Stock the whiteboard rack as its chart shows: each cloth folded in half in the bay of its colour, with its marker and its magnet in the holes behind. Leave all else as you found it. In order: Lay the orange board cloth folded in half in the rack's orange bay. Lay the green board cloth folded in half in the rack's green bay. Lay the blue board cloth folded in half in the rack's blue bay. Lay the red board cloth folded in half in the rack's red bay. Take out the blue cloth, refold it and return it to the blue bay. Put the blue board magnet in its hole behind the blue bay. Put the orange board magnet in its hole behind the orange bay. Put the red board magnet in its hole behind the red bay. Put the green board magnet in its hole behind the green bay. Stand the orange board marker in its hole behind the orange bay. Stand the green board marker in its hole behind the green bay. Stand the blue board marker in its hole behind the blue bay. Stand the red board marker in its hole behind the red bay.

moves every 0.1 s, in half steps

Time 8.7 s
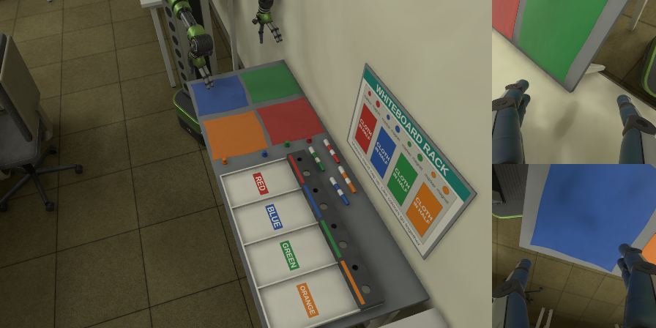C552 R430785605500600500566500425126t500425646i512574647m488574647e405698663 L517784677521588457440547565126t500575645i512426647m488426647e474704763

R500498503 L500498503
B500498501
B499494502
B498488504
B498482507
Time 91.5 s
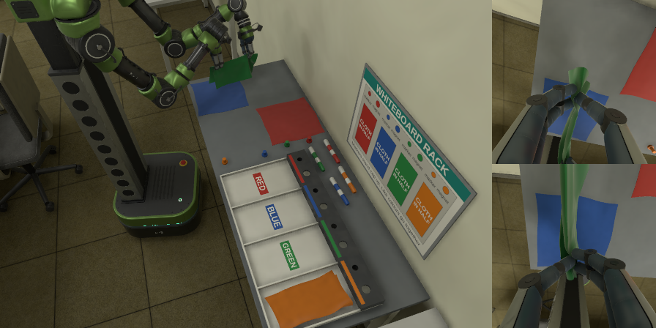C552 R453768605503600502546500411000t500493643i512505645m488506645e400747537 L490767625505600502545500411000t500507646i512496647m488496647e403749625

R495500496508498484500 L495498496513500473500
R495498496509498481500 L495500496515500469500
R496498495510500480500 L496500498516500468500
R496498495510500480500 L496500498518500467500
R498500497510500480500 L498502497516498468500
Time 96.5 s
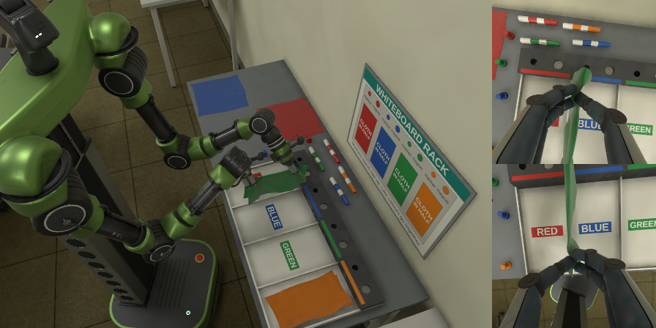C552 R491768435524597509531501405000t500493643i512505645m488506645e419752374 L532768449540591513531501405000t500506646i512496647m488496647e426756465

R498498501499500498500 B510458493
B509463494
B508468496
B507474496
B505481497
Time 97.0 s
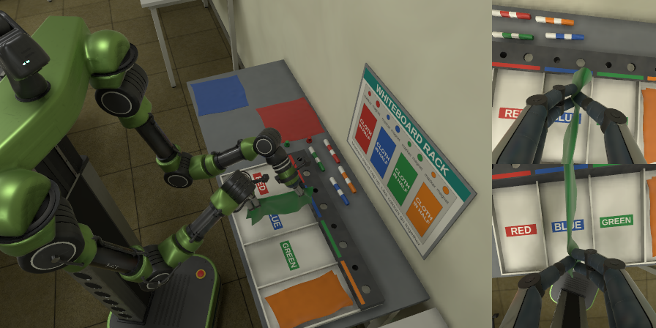C552 R494768414525597508529500404000t500493643i512505645m488506645e420752354 L534768428540591513529501404000t500506646i512496647m488496647e430756444

B503487498
B502493499
hold
hold
hold
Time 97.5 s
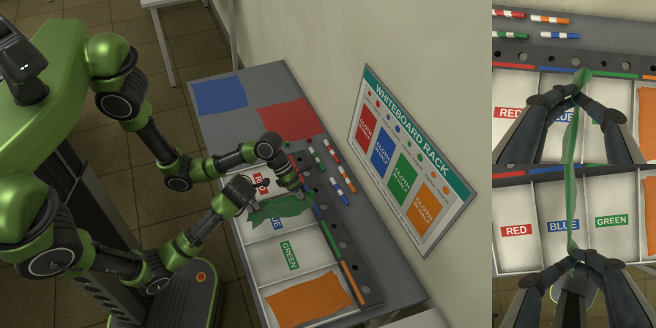C552 R494768412525597508529500404000t500493643i512505645m488506645e420752350 L535768425540591512528500404000t500506646i512496647m488496647e430756440

hold
hold
hold
hold
hold
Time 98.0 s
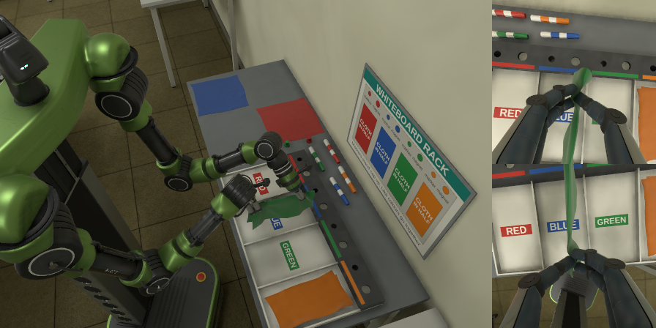C552 R494768412525597508529500404000t500493643i512505645m488506645e420752350 L535768425540591512528500404000t500506646i512496647m488496647e431756440

hold
hold
hold
hold
hold
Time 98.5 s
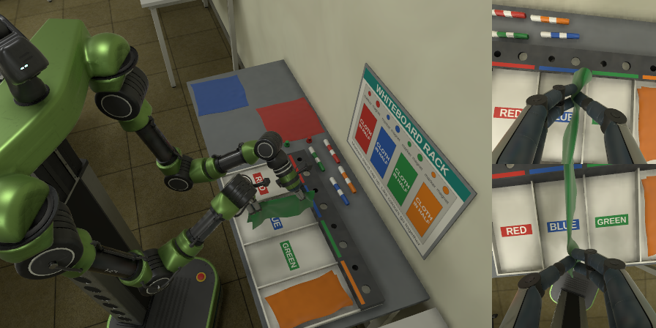C552 R494768412525597508529500404000t500493643i512505645m488506645e420752350 L535768425540591512528500404000t500506646i512496647m488496647e431756440

hold
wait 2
R498502497 L498502497
R496506495500500503500 L496506495
R494512492499500506500 L494512492500500503500
R495516489498500507500 L493516490
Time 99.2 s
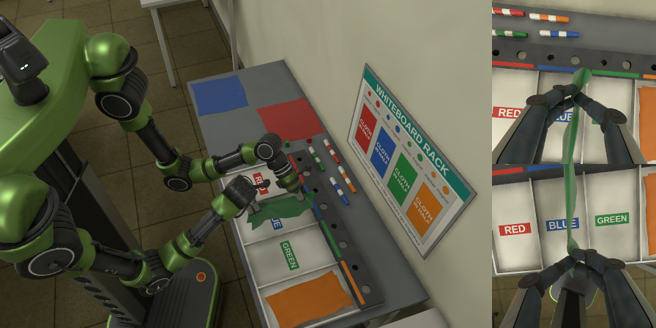C552 R494769411523597507529500404000t500493643i512505645m488506645e420752350 L535769424539591512528500404000t500506646i512496647m488496647e430756440

R495520486497500510500 L493520488498500504500
R495522486497498510500 L493520488498498504500
R495522486497498510500 L495520489499498506500
R493520488498498507500 L493520490
R493516490498500507500 L493516490500500503500
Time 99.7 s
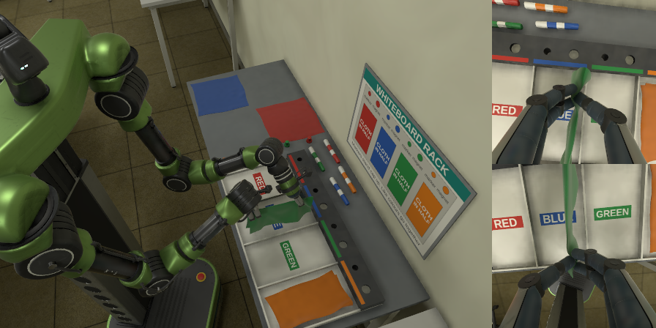C552 R493774409517598505530500405000t500493643i512505645m488506645e421752349 L534774422536592512529501404000t500506646i512496647m488496647e429756439

R494512492 L493514490500500503500
R496506495500500503500
hold
hold
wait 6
R500504497 L498502497
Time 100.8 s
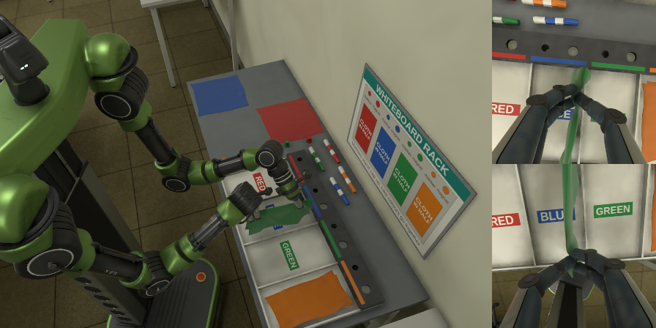C552 R493775408515599505530500405000t500493643i512505645m488506645e421752349 L533775421535593512529501404000t500506646i512496647m488496647e429756439

R501508494 L501506494
R502514489503500500500 L502514489503500500500
R501520484506500501500 L503520483504500502500
R504528478507500502500 L504526478507500502500
R506532474510500503500 L506530474508500501500
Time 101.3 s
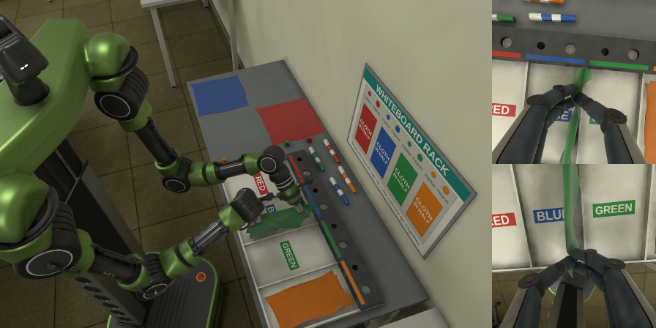C552 R494779405514599508530503405000t500493643i512505645m488506645e419753347 L534779419534593514529503404000t500506646i512496647m488496647e429756439

R506534468510500503500 L505532469508500501500
R507534465510500503500 L506532468510500503500
R507534463510500503500 L506530468510500503500
R507532463510500503500 L508528467510500503500
R509530461511500502500 L510528466511500502500
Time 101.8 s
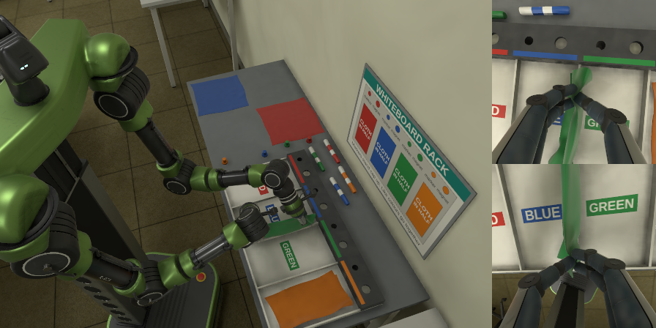C552 R496786399512598514530510405000t500493643i512505645m488506645e417754343 L536785413532593520529510405000t500506646i512496647m488496647e431755436

R511528460511500502500 L510528463511500502500
R509526459512500503500 L511528460511500502500
R511524457511500505500 L511526457511500502500
R511524455510500503500 L511524457511500505500
R511524455510500503500 L509524459511500505500
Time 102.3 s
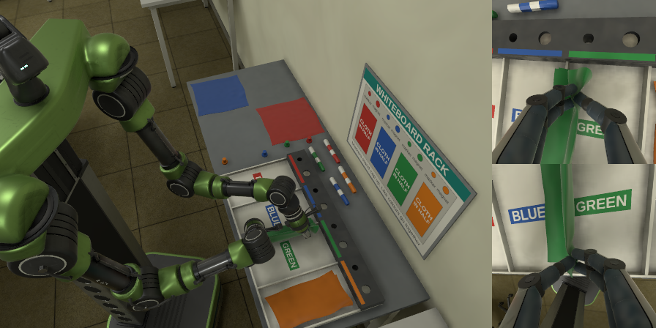C552 R498792390510597523530519406000t500493643i512505645m488506645e416755339 L538792404530591528529519406000t500506646i512496647m488496647e436754432

R513524456510500503500 L511522460510500503500
R511522457510500503500 L509522459510502503500
R512520459510500503500 L511520457508502501500
R511520457510500503500 L511520457508500501500
R511520457508500501500 L514518458508500501500
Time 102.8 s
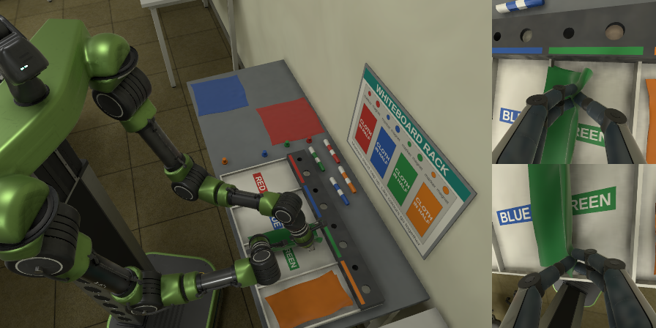C552 R501797381507595530529526408000t500493643i512505645m488506645e417755336 L541797396528590534528526408000t500506646i512496647m488496647e441751427

R511518457508500501500 L512518459510500503500
R511516457507500502500 L511516457508500501500
R511514460507500502500 L509514459507500502500
R509512464507500502500 L507512463506500501500
R508508467506500501500 L508510467506500501500
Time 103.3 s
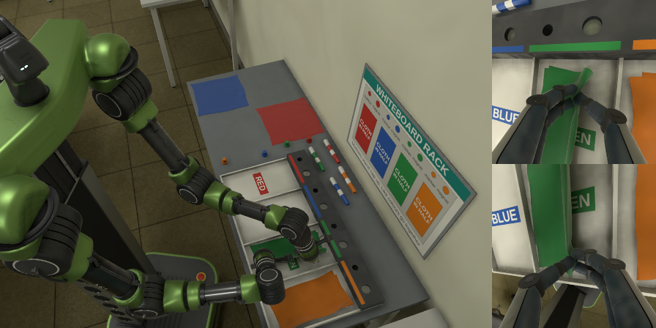C552 R504800373506594535529532410000t500493643i512505645m488506645e419754334 L544800387527588539528532410000t500506646i512496647m488496647e447748421

R507506472 L506508474
R505504476503500500500 L505506479504500502500
R504504482 L502504486
R502502489 L502502489
R501500494
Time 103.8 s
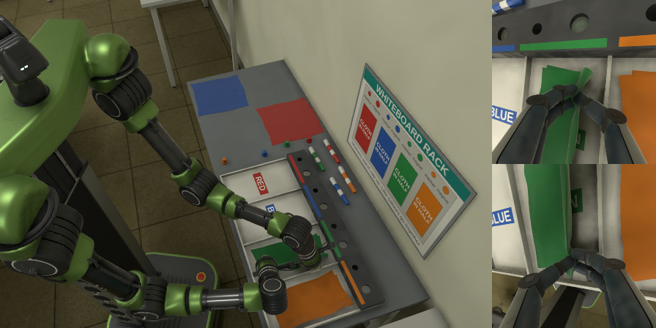C552 R505801369505593537529534410000t500493643i512505645m488506645e421754332 L545801383526587541528534410000t500506646i512496647m488496647e450745418

hold
hold
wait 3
R498498501501500502500 L497498502
L498498504
hold
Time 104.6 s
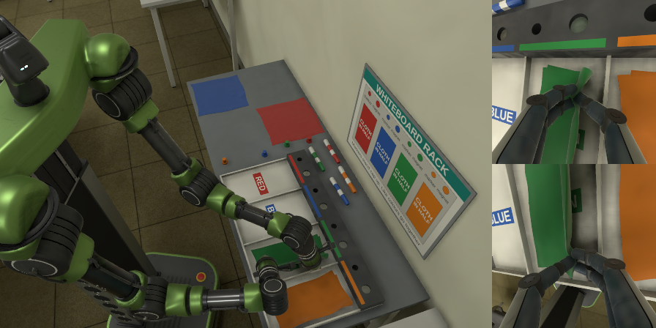C552 R505801368505593537528534410000t500493643i512505645m488506645e421754332 L545801383526587541528534410000t500506646i512496647m488496647e450745418

hold
hold
R498502504 L498500504
R498504504 L496504508
R498506504 L495506511
R496506505 L494506512
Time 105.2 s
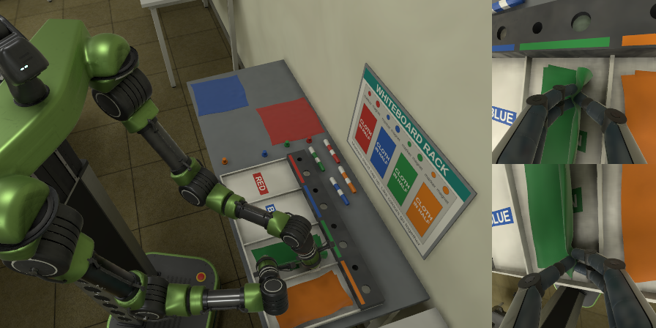C552 R505802369505593537528534410000t500493643i512505645m488506645e421754332 L545802384526587541528534410000t500506646i512496647m488496647e450746418

R496506505 L495504511
R496506505 L495504511
hold
hold
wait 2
R498496501t500506497i500495498m500496498 L498498501t500475485i500519489m500518490
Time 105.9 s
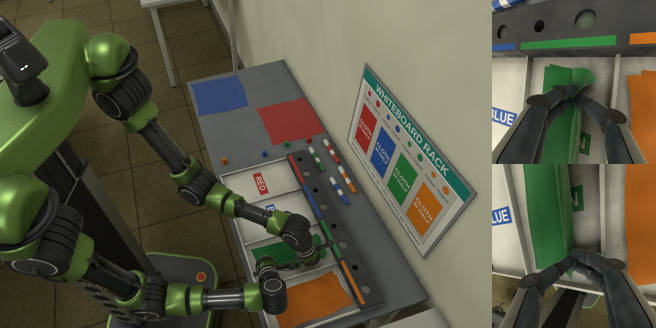C552 R505803370505593537528534410000t500493643i512505645m488506645e421754332 L544803386526587541528534410000t500506646i512496647m488496647e449746419

R498494501t500494500i500507500m500507500 L498494501t500493494i500502496m500501496
R498490501t500481502i500520501m500519501 L500490500t500515499i500486499m500482500
R500488500t500477502i500524501m500522501 L500488500t500521500i500480499m500476500
R499486498m500517501 L500486497t500527501i500474500m500475501
R499484498m500509501 L500482497t500515501i500483501m500486501
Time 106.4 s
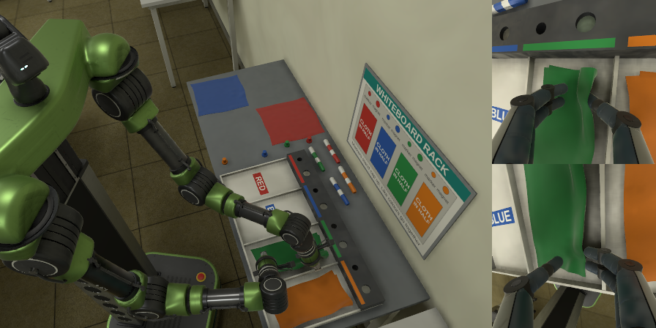C552 R505801370505593537528534410036t500473645i512526646m488525646e421754332 L544801386526587541528534410031t500525645i512479646m488476646e449746419

R499474496 L499470496t500506500i500492500m500495500
R499464496 L499456496
R500456497 L500450497t500499500
R499456498499500498500 L500452500498500501500
R500458500494500499500 L498456501495500504500
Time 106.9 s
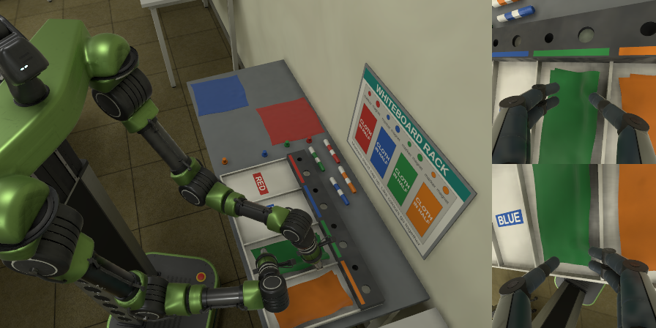C552 R505795369505593537528534410042t500470645i512529646m488529647e421754332 L545794385526587541528534410043t500531645i512471646m488471646e450746419

R500462503493500500500 L498458501489498505500
R500464507488500501500 L500462503486498508500i500500501
R500466510484500502500 L502466503483498510500
R501470512480498503500 L502470503478496514500
R501474512478498504500 L502474506473496514500
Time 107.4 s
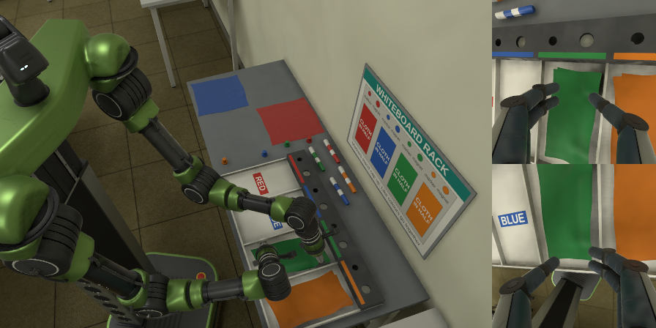C552 R505787370504596528528526408042t500470645i512529646m488529647e423753334 L545786385520593532527526407043t500530645i512470647m488471646e452745420

R501478514475498503500 L503476508470496517500
R501480514471498504500 L503480508467496519500
R500486517470498502500 L503484508465494520500
R500490517471498504500 L501488509467494519500
R501494514475498503500 L501492509472496516500
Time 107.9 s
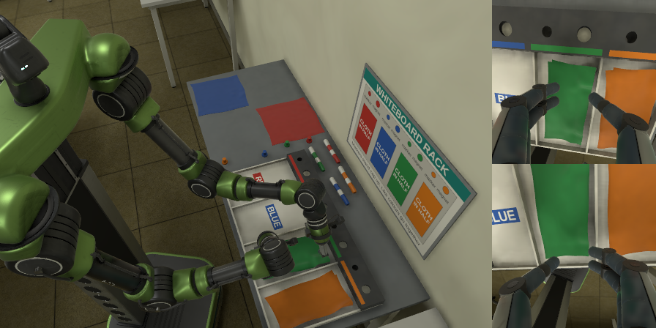C552 R506784372502600509529508405042t500470645i512529646m488529647e428751338 L545783386507599510528508404043t500530645i512471647m488471646e457743425

R501496512482498503500 L500496507478498511500
R500496507488500501500 L500498503488498507500
hold
hold
R497500500
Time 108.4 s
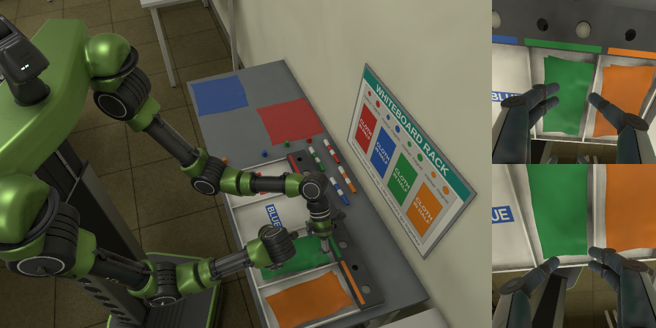C552 R506784373500600500529500404042t500470645i512529646m488529647e430750340 L546783387501600501529501404043t500530645i512471647m488471646e458743427

R497500500
hold
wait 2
B499503500
B496507500
B493512499
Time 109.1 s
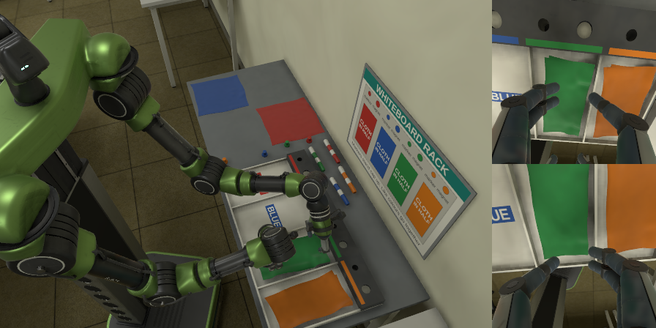C552 R506784374500600501529501404042t500470645i512529646m488529647e429750341 L545783388501600501529501404043t500530645i512471647m488471646e458743428

B490518499
B488523499
B485528499
B482532499
B480537498
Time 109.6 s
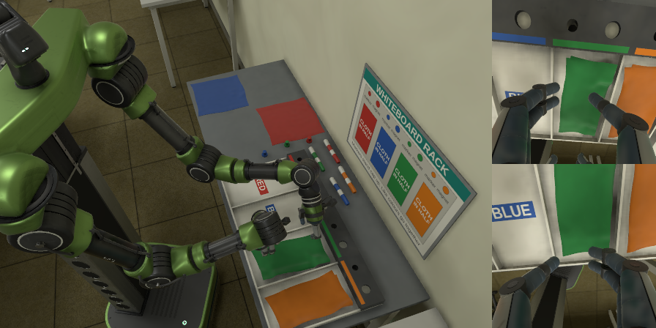C552 R500784388500600501529500404042t500470645i512529646m488529647e423750355 L540783401501600501529501404043t500530645i512471647m488471646e452743442

B478541498
B476545498
B474548498
B472552498
B470555498
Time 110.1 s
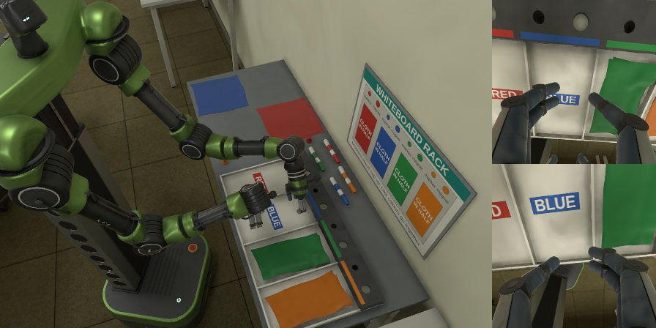C552 R492784411500600500528500404042t500470645i512529646m488529647e413750382 L531783424501600501528501404043t500530645i512471647m488471646e443743468

B469557498
B468559498
B467561497
B466563497
B466564498
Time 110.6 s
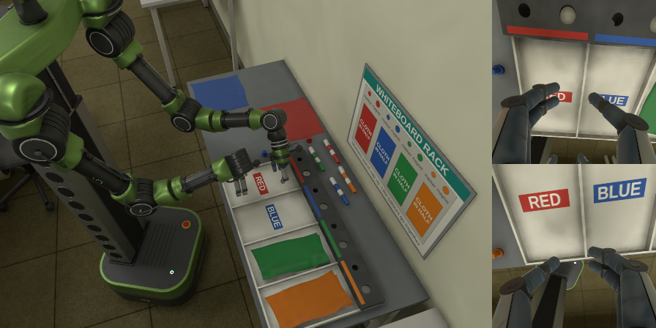C552 R478784448500600500527500404042t500470645i512529646m488529647e401750416 L518783461501600501527501404043t500530645i512471647m488471646e431743503

B465565498
B465565497
B465565497
B466564497
B466563497
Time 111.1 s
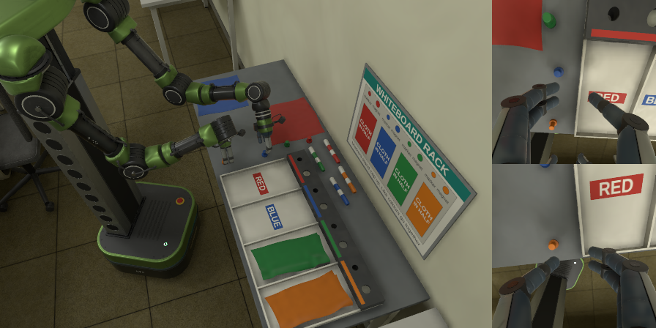C552 R466784482500600500527500404042t500470645i512529646m488529647e387750454 L506783494501600501526501404043t500530645i512471647m488471646e419743540

B467561498
B468559498
B469557498
B471554497
B473551498
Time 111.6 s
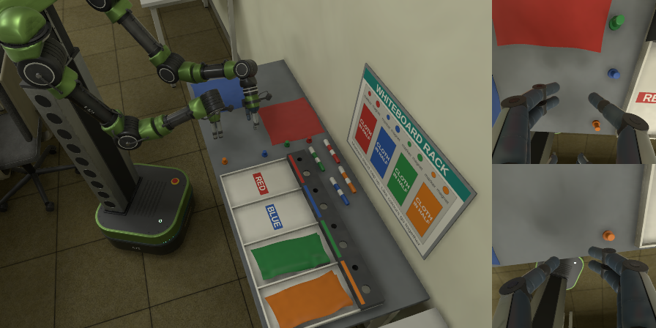C552 R453784519500600500526500403042t500470645i512529646m488529647e375750488 L493783530501600501525500403043t500530645i512471647m488471646e408743574

B474548498
B476545498
B478541498
B480536499
B483531499
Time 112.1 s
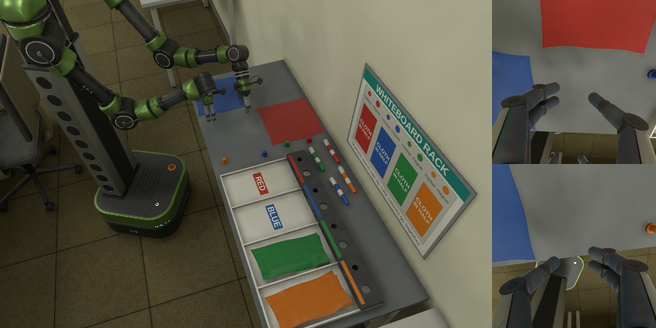C552 R446784542500600500525500403042t500470645i512529646m488529647e367750513 L486783553501600501525500403043t500530645i512471647m488471646e400743599

L498498497500500500500 B486527499
B488522499
B490517499
B493512499
B497507500
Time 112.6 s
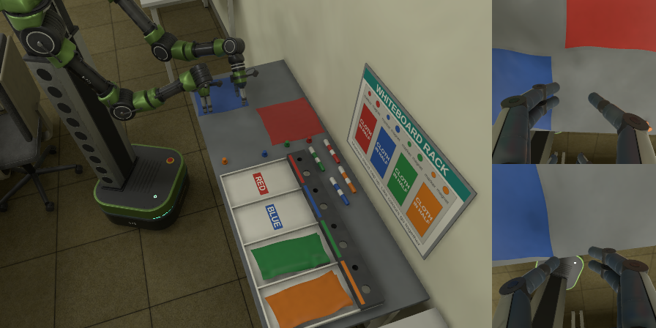C552 R441784555500600500525500403042t500470645i512529646m488529647e363750525 L481783567501600500524500403043t500530645i512471647m488471646e396743611

hold
hold
hold
hold
hold
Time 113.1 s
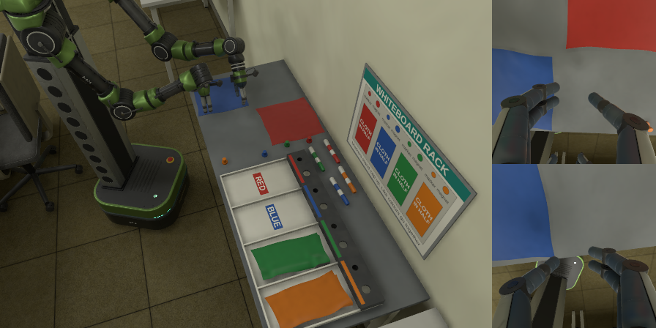C552 R441784555500600500525500403042t500470645i512529646m488529647e363750526 L481783567501600501525500403043t500530645i512471647m488471646e396743611

L497498502
hold
hold
hold
hold
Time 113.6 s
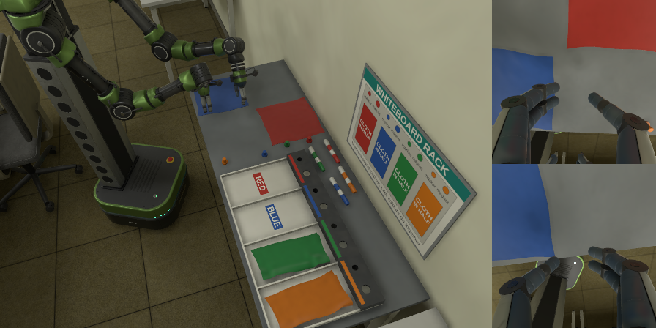C552 R441784556500600500525500403042t500470645i512529646m488529647e363750526 L481783567501600501525500403043t500530645i512471647m488471646e396743611

hold
R495498511t500493500i500507500m500507500 L495498511t500507500i500493500m500493500
R493500525t500491500i500509500m500509500 L493500525t500509500i500491500m500491500
R489500543 L491502546
R486502559 L488506565
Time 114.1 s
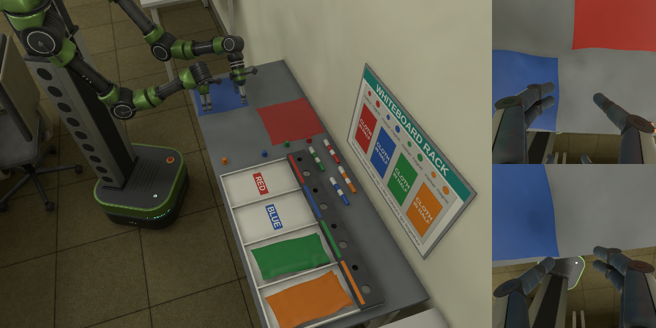C552 R440784560500600500525500403058t500462645i512537646m488537647e363750527 L480783572501600501525500403059t500538645i512463647m488463646e395744613

R484508576 L483510579
R481514586 L482512585
R481518586 L482516585
R480522581 L483520582
R481526576 L482524577
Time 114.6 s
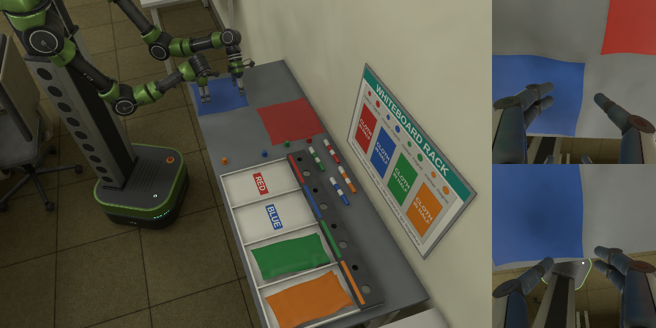C552 R437787577500600500525500403059t500461645i512538646m488537647e361750532 L477787589501600500524500403060t500539645i512462647m488462646e389748620

R481530573 L480526574
R480532571 L480528571
R479534570 L481534569
R479536567 L481536566
R480538561 L480538561
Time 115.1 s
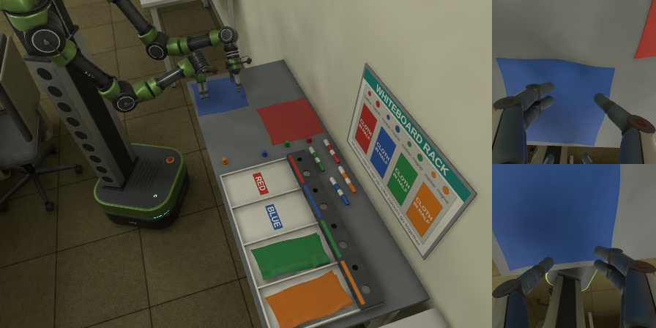C552 R433795592500600500525500403059t500461645i512538646m488537647e360750537 L474794604501600500525500403060t500539645i512462647m488462646e384751625

R483538555 L480540554
R486538545 L481540546
R489532533 L485536533
R491526521 L489526523
L494514512
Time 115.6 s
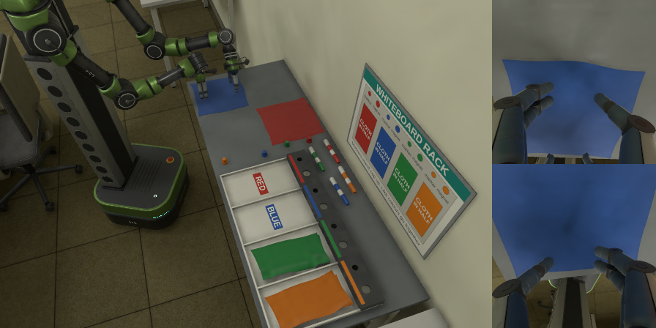C552 R431802600500600500525500403059t500461645i512538646m488537647e360749540 L471801612501600500525500403060t500539645i512462647m488462646e380752628

hold
hold
R497500500
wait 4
R498498497 L498498497
hold
L498498497
hold
hold
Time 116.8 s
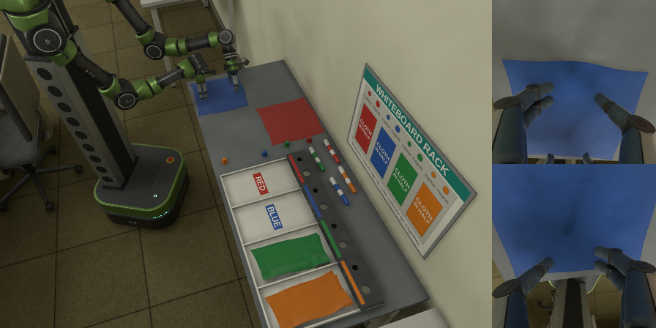C552 R431803600500600500525500403059t500461645i512538646m488537647e360749540 L471802612501600501525500403060t500539645i512462647m488462646e379752628

R499504498 L498504497
R500510500 L499512496
R500518500 L499520496
R498522501 L499524496503500500500
R498524501497498500500 L499524496
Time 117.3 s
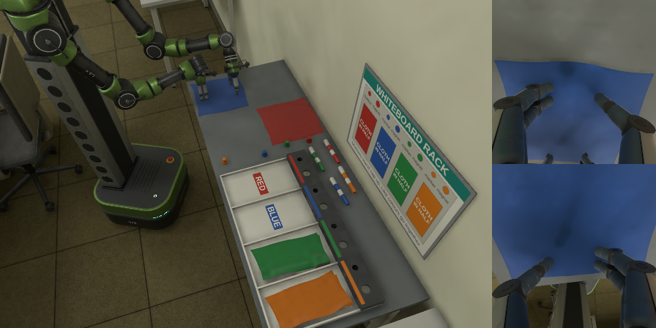C552 R431805600500600500525500403059t500461645i512538646m488537647e360749540 L471805611501600501525501403060t500539645i512462647m488462646e379752628

R500520500 L499520496
R500516500 L500514497
L502510499
R499506498
R499506498
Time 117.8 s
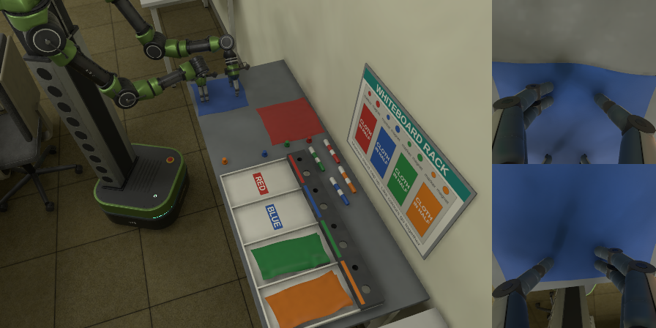C552 R431808601500600499525499403059t500461645i512538646m488538647e361749541 L471808611501600502524501403060t500539645i512462647m488462646e380752628

hold
Rt500499501
hold
Lt500501501i500501500
Rt500505500i500492500m500492500 Lt500495500i500509499m500508500
Ri500490500m500490500 Li500511500m500510500
Ri500495500m500495500 L500504500i500505500m500505500
Rt500500499i500495500m500500499 Lt500495500i500505500m500505500
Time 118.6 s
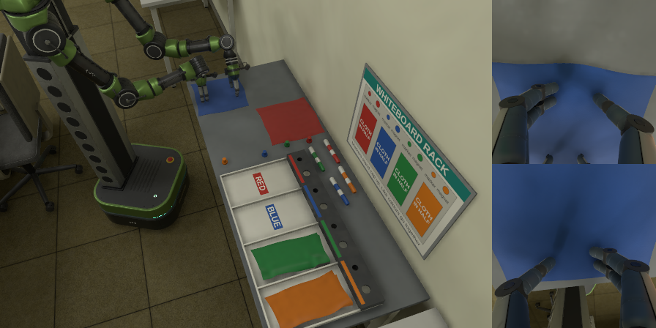C552 R431808600500600499525499403053t500463646i512531646m488537647e361749541 L471808611501600501524501403052t500537645i512469647m488467647e380752628

Rt500506499m500495499 Lm500505500
Rt500517497i500488498m500486498 Lt500500501
Rt500528493i500480495m500478496 Li500501500m500501500
Rt500528490i500475493m500477494 Lt500488498i500508498m500509498
Rt500520493i500478494m500482496 L498504501503500500500t500477494i500516496m500517496
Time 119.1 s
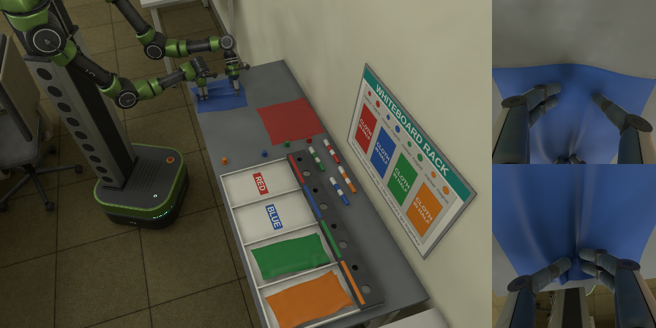C552 R431809600500600499525499403006t500491638i512512642m488515642e361749541 L471808611501600501524501403043t500534645i512475646m488472646e380752628

Rt500507499i500489498m500492499 L498504501t500468489i500522493m500523493
Rt500498504i500497502m500498502 Lt500473490i500519494m500520494
Rt500504500i500492499m500494499 Lt500482493i500516495m500516495
R496498498499500498500t500505499i500493499m500494499 Lt500514509i500490506m500490506
R496500498t500503500i500495499m500497500 L498498497t500512508i500492505m500492505
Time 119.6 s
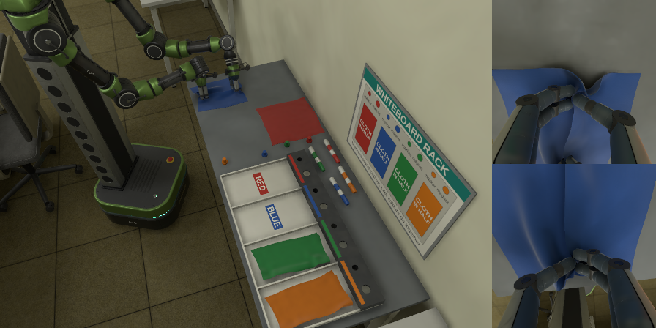C552 R431808600501600499525498403000t500494639i512507643m488508642e361749541 L471808611501600502524502403005t500511641i512490644m488488644e380752628

Rt500498503i500498501m500501502 Lt500501503i500501502m500501502
Rt500496503i500500501m500503502 Lt500487495i500510497m500510497
Rt500495503i500501501m500504502 Lt500491497i500507498m500507498
Rt500496503i500502502 Lt500498500i500503500m500502500
Rt500496502m500503502 Lt500503503i500499502m500498502
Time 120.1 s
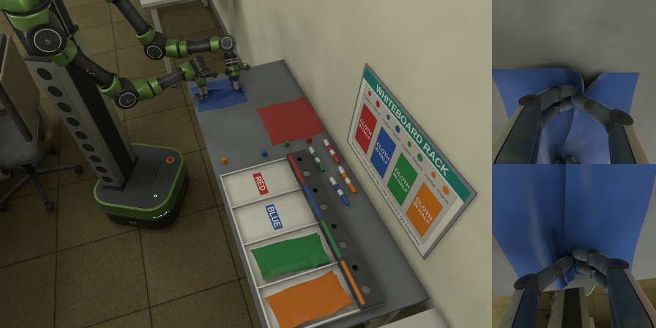C552 R431808601501600498525498403001t500490643i512507645m488511644e361749541 L471808611501600503524502403000t500507641i512493644m488492643e380752628

Rt500496502i500502502m500503502 Lt500505503i500498502m500497502
hold
Lt500503502m500498502
Rt500500501i500499500m500500501 Lt500499501i500500501m500500501
Rt500508497i500493497m500494498 Lt500491496i500506498m500507498
Rt500517491i500486493m500487494 Lt500481490i500514494m500514494
